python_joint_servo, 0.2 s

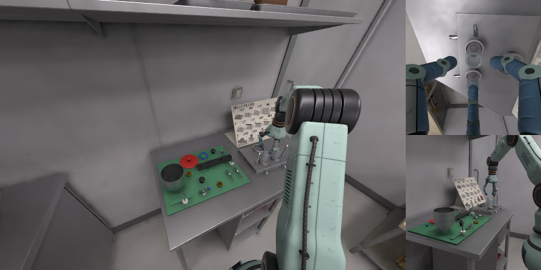R joints 50 30 81 6 64 -15, 355 -430 159, 0 0 -100, 79 -62 0, 56, tips 0 -36 146, 31 18 146, -32 18 146. Torso joints 280. Base. Camera 48 167 665, 70 -39 -60, -49 -87 0
arm.servo_j([0.880, 0.527, 1.418, 0.111, 1.112, -0.262])
arm.gripper.move(0.056)
arm.move_thumb(0.000, -0.036, 0.146)
arm.move_index(0.031, 0.018, 0.146)
arm.move_middle(-0.032, 0.018, 0.146)
torso.move(0.280)
base.move(0.000, 0.000, 0.000)

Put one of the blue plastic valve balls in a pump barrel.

arm.servo_j([0.882, 0.525, 1.404, 0.110, 1.131, -0.262])
